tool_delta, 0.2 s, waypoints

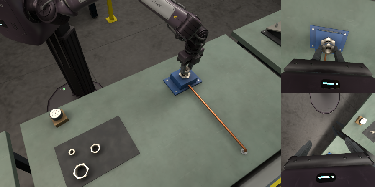R -640 445 476, 0 100 0, 94 0 -35, 110. L 216 694 606, 0 100 0, 83 0 55, 37. Base. Camera 1642, 0 83 56, 100 0 0

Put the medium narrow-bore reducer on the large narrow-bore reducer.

R500500500500500500500 L501500505500500500463 B500500500
